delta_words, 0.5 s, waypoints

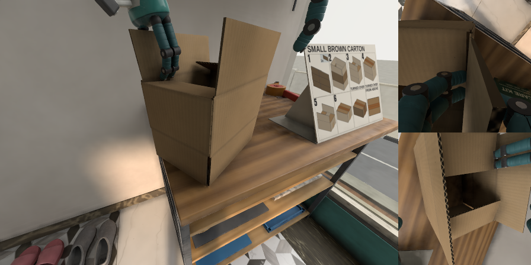R 93 -47 285, -39 86 33, -67 -51 54, 126, tips 0 -84 140, 12 84 141, -12 84 141. L -78 49 338, 17 98 5, -77 10 63, 0, tips 0 11 144, 12 -4 145, -12 -4 146. Base. Head -3 32. Camera 256, 0 53 85, 100 0 0

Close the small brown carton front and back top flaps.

R right 9 up 4 near 28 tipaway 5 tipleft 6t500505503i500491506m500491505 L right 0 tipaway 0t500484492i500508496m500516491 B500500500
